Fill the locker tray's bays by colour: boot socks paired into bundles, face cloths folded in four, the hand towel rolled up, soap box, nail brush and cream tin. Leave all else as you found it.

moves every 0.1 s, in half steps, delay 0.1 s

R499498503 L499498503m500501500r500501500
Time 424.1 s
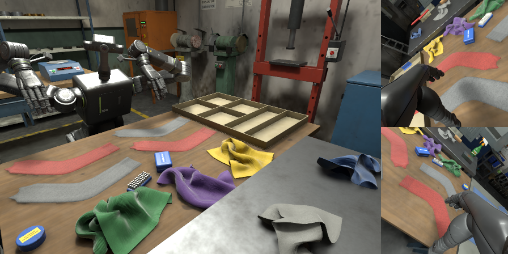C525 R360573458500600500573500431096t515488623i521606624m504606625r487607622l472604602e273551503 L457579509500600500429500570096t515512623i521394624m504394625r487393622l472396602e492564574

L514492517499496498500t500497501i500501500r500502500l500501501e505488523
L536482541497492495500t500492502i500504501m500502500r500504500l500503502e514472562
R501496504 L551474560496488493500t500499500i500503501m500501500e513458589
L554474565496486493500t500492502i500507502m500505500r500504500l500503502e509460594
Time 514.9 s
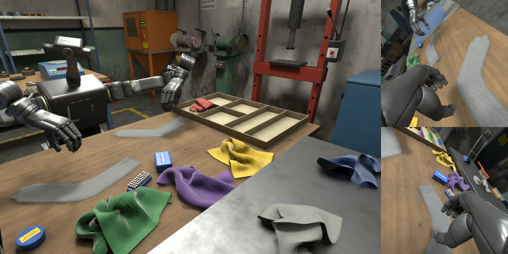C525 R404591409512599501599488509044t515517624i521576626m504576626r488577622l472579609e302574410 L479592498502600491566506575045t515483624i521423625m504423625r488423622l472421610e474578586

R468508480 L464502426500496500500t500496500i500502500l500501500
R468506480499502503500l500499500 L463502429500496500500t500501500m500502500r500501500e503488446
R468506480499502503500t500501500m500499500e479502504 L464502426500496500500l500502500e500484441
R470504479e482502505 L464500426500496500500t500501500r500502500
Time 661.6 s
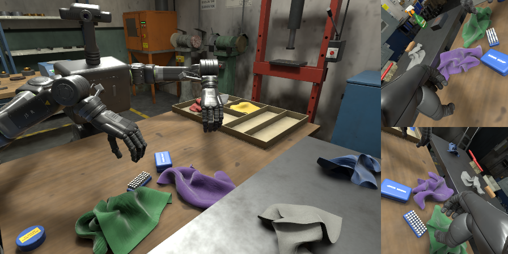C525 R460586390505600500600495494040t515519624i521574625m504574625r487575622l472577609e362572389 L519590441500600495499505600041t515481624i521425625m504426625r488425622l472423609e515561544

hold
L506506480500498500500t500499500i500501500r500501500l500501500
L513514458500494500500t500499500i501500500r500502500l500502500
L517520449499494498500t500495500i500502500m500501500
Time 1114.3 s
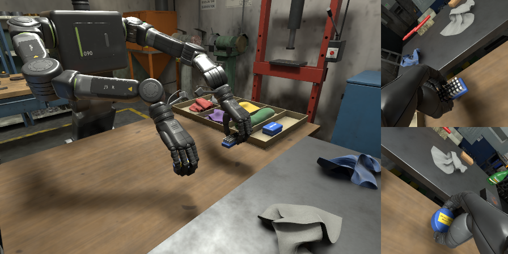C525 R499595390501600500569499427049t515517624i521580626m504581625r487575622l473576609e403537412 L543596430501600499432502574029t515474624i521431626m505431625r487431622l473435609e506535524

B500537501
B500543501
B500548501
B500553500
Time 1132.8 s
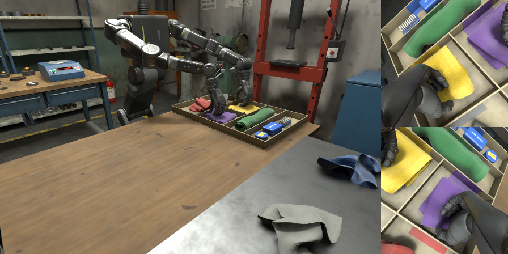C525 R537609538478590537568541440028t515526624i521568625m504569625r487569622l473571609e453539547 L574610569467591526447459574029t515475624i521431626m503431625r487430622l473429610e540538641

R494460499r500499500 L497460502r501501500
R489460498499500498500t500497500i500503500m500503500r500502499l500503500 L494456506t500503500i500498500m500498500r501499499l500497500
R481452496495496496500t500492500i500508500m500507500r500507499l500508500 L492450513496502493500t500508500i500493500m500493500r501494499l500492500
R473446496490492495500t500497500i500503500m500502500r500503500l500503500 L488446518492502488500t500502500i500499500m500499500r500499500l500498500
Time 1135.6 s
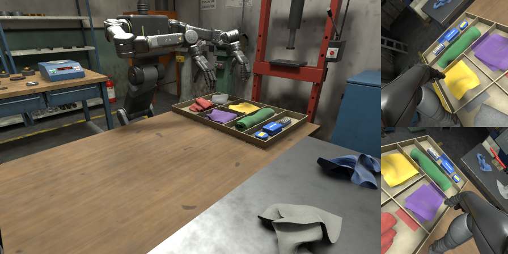C525 R521572533487599512581517444096t515492624i521601626m504604625r487604622l472600605e430525524 L571573579492599510444487582096t515510624i521401626m504397625r488396622l472397603e552525671

R517550501514512507500t500509500i500497498m500488500r500489500l500495502 L512550456493492500500t500489500i500503498m500512500r500511500l500506503
R514550503514512507500t500507500i500495499m500488500r500489500l500492502 L510550457492492498500t500487500i500506499m500512500r500511500l500508502
R514550500513512506500t500512500i500490500m500488500r500489500l500489501 L510550457490490499500t500487500i500511500m500512500r500511500l500511502
R516550499513512506500t500512500i500489500m500488500r500488500l500488500 L512550459490490499500t500488500i500512500m500512500r500511500l500511501e486522457
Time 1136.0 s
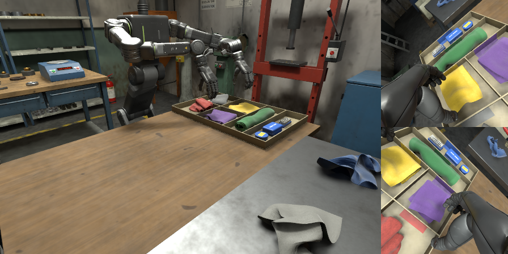C525 R525584533482595525574530440069t515505624i521591626m504587625r487588622l473590609e436530529 L575586568491599503438492578068t515495624i521409625m504414625r488412622l472409608e550531663

R516552499514512507500t500511500i500490500m500488500r500488500l500489500 L513550461491490501500t500489500i500512500m500512500r500512500l500512500
R516550499513510506500t500510500i500489500m500488500r500488500l500490500 L512550464493492500500t500490500i500512500m500511500r500512500l500511500
R514544500508506505500t500509500i500488500m500494500r500494500l500495500e531510530 L508552471494494499500t500491500i500512500m500505500r500506500l500510500
R511540502t500504500i500494500m500496500r500496500l500496500e525508524 L506552480t500498500i500505500m500504500r500506500l500505500
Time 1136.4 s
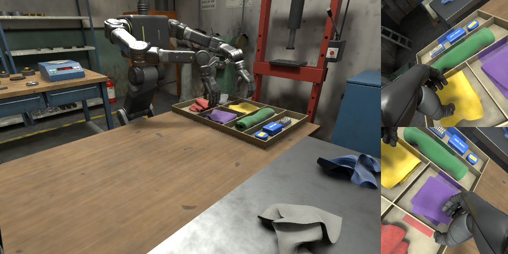C525 R529595533480591536567540438041t515518624i521577626m504572626r487573622l473575609e442534535 L578597559489599497433495574039t515480624i521425625m504429625r488426622l473424609e546536655

R508536505t500503500i500496500 L506550487t500497500i500504500l500503500
R504534502499500498500t499500500i500498500 L503544491t500499500i500501500m500501500
R503528501t500506499i500495499m500498499 L501536494t501492498i500505499m500502499
R499526503t500501500i500499500m500499500 L501528497t500499500i500501500m500501500
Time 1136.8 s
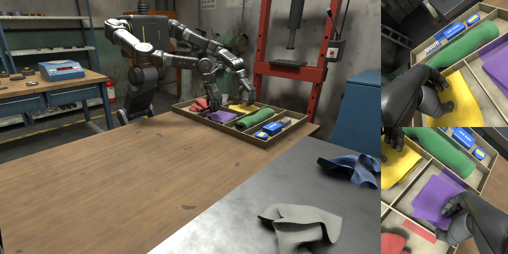C525 R531604534479590538566541437031t515523624i521569626m504569626r487569622l473571609e446537539 L579608556490599495432496573029t515476624i521432625m504432625r488432622l473430609e542541649

R498522504t500501500m500501500 L499520498t500494499i500503500m500502500
R497522502m500501500 L498518501t499502501i500498501m500499501
R498522501i500501500 L496516501i500499500
R498520501 L496514501
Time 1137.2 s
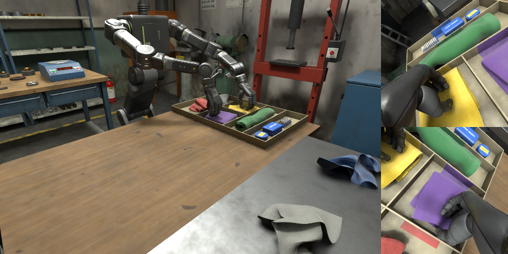C525 R532609534479590537566541437028t515525624i521568626m504568625r487569622l473571609e447539541 L580613555490599495432497573022t515471624i521434625m504434625r488432622l473430609e540544646

R496512501 L497510502i500498500
Rm500502501
Lt500502500r500500499
Ri500502500 Lt500503500m499498500
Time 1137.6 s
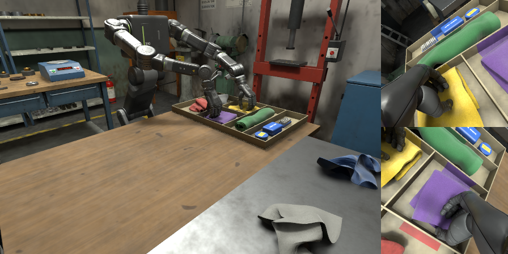C525 R532611534480591537567540437027t515525624i521567625m504567624r487568622l473571609e448540542 L580615555491599495432497573024t515472624i521434625m504434625r488432622l473430609e539544646

Rm500503501 Li500497501
R497504502m500503502r501502500 L497506502t501503501
R499504503i500503500m500504502 L500506500m500497501
R502504506 L502506496t501503501r500500501
R503504508 L506506494t501503501i501496501m500497502r500499501
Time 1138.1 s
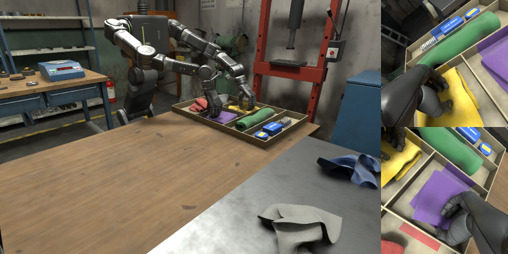C525 R532611534480591537566540437027t515525624i521568625m504567625r488568621l473571609e448540543 L580615555491599495432497573024t515473624i521434625m504434624r488433621l473430609e539544645

R504504509m500505502r500502501 L506504494m500496502
R504504509i500502501 L506504494t500503501i501495501
R505504511 L506504494m500495502
R504504509r499502501 L506504494
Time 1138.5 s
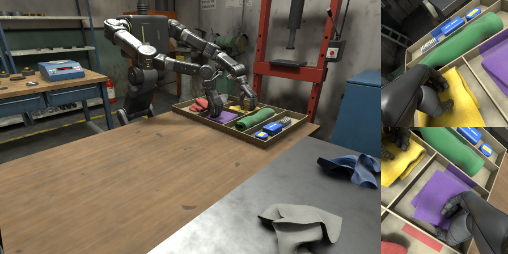C525 R533611535480591537566540437028t515525624i521569625m504567625r488568621l473571609e449540544 L581615553490599495432497573024t516473625i521434625m504434625r488433621l473430609e538544642

R504506509m500505501 L506506494i500495500r500498501
R504506509r499503501 L506506494t499504500i500494500m500495502
R502504511 L506506494
R501504509m500505502 Lm499494502
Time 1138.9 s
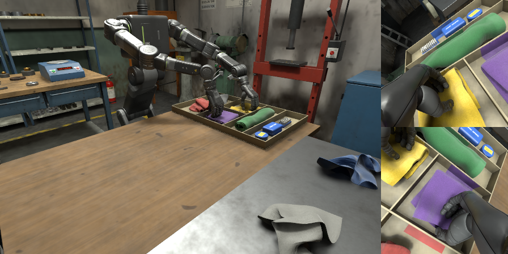C525 R534611537480591537566540437028t515525624i521569625m504568625r487569622l473571609e451540545 L583615552490599495432497573026t516474625i521432625m504434625r488433622l473430609e536543638

Rm500505502r500502500 Li500496501r499497501
Lm499493502
Lt499502500m500492502
Li500497501
R499506503r501502501 L498506504t499501500i500498501m500492502r500496500
R498506501 L493506507t500499500i500499500m500497501r500501500l500504500
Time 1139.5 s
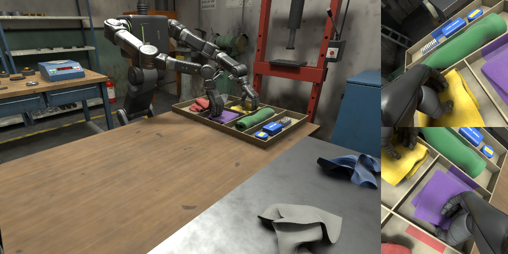C525 R534611537480591537566540437028t515525624i521569625m504568625r487569621l473571609e451540545 L583615551491599495432497573027t515475624i521431625m504434625r487433622l473430609e535543637

R496506501i501500501 L492506510t500494499i500502499m500501500r500504500l500505500
R494506499 L490506511t501493499i500504499m500502500r500505500
R494506499i500501500 L489506512m500502500
R492506498m500506502 L487506513r500503500l500501500
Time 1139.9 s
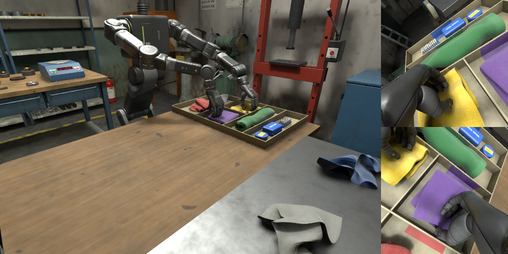C525 R534611537480591537566540437027t515525624i521568626m504568625r488569622l473571609e451540545 L582615552491599495432498573023t515470624i521432625m504434625r487435622l473434609e537544640

R491504497 L487506513t500499500m500501500r500503500l500502500
R491506494r499503501 L487506513t500501500
R491506494m499507502 L487508513t499502500i500501500
R491506494 L487508513e507500510
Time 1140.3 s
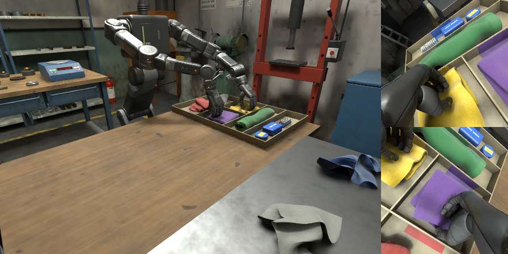C525 R534611536480591537567540437028t515525624i521568625m505568625r488569622l473571609e450540545 L581615554491599495432498573020t516468623i521433625m504435625r487437622l473436609e538544644

Lt500502501
Lm500500501
Lt500502501
Lr500502500
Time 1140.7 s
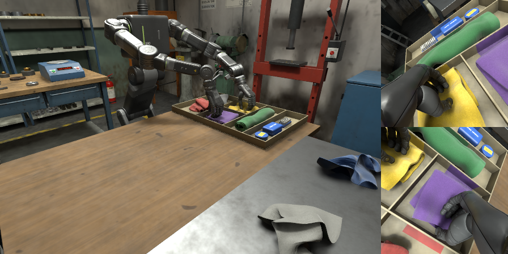C525 R534611536480591537567540437028t515525624i521568625m504568625r488569622l473571609e450540545 L579615555491599495432498573021t515470624i521433625m504436625r487438622l473437609e539544645

Rr499503500 L493506504l500501500
R493496497 L495496503
R493482497 L495484503
R493472497i500501500r500502500 L497472502
R494464499 L497466502
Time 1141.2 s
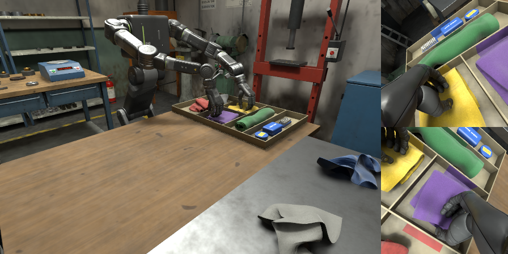C525 R533610535479591537567541437030t515525624i521569626m504570626r487571622l473571609e449540544 L579613555491599495432497573022t515471624i521433625m504436625r487439622l473437609e540543646

R496460501i500499500m500502500r501499500 L496460505t500502500m500498500r500495500l500495500
R493458500t500498500i500501500m500500499r501500500l500502500 L496458512i500499501m500497500r500493500l500493500
R488456500496496498500t500494500i500505500m500501498r500504500l500506500e485480477 L493454519503504501500t500508500i500494501m500492500r500488500l500491500
R484450501492494495500t500498500i500502500m500497499r500501500l500502500e474476467 L490450528504506499500t500502500i500499500m500498500r500496500l500496500
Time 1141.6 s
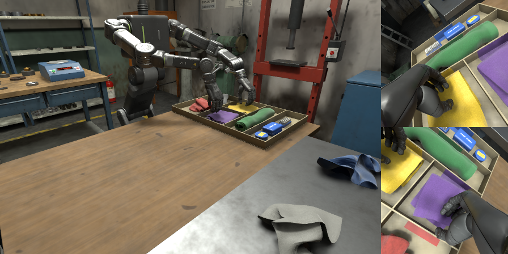C525 R533602535480591537567541437032t515524624i521570625m504574626r488571622l473572609e447537540 L579605557490599496432497573025t515473624i521433625m504433625r487434622l473432609e543541650

R480446499488492493500t500494500i500506500m500503499r500505500l500506500 L486446533506508498500t500506500i500495500m500495500r500494500l500493500
R476444499488490493500t500498500i500501500m501500500r500501500l500501500 L483444540507508500500t500501500i500499500m500499500r500499500l500498500
R476442499488490493500t500493500i500507500m500507500r500507500l500507500 L481440541507508500500t500506500i500494500m500494500r500494500l500493500
R476444499490490495500t500499500i500501500m500501500r500501500l500501500 L482440543507508500500t500501500i500499500m500499500r500499500l500499500e520466537
